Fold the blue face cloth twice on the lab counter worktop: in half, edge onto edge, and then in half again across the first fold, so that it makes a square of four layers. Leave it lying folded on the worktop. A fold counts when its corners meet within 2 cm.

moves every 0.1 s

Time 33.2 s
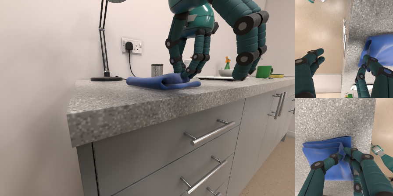C513 R528499327495599509550510414000t500488646i512507647m488505648e593454282 L524496300528593522447496585099t500559646i512443647m488442647e439431311

L509505506502500498500
L504502503501500499500
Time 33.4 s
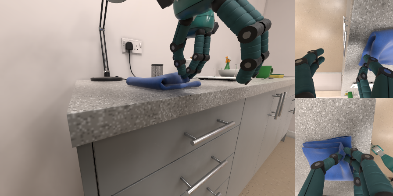C513 R528499327495599509550510414000t500488646i512507647m488505648e593454282 L527497301530592524447495585099t500559646i512443647m488442647e440432311

hold
hold
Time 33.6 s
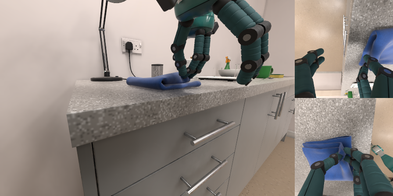C513 R528499327495599509550510414000t500488646i512507647m488505648e593454282 L528497302531592524447495584099t500559646i512443647m488442647e440432312

L500506501
L501512503
